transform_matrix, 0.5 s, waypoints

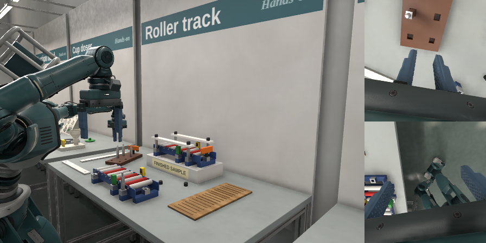R 358 -360 340, 0 0 -100, -73 -68 0, 110. L 385 466 151, 0 0 -100, 78 -63 0, 28. Base. Camera 415 -1147 468, 22 97 -13, 97 -22 1
right matrix: 0.683 -0.731 0.000 0.358 -0.731 -0.683 0.000 -0.360 0.000 0.000 -1.000 0.340; gripper: 0.110
left matrix: 0.629 0.778 -0.002 0.385 0.778 -0.629 -0.003 0.466 -0.004 0.001 -1.000 0.151; gripper: 0.028
base: 0.000 0.000 0.000

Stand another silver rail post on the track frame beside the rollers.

right matrix: 0.683 -0.731 0.000 0.358 -0.731 -0.683 -0.001 -0.360 0.001 0.000 -1.000 0.340
left matrix: 0.593 0.805 -0.004 0.381 0.805 -0.593 0.003 0.528 0.000 -0.005 -1.000 0.130
base: 0.000 0.000 -0.001
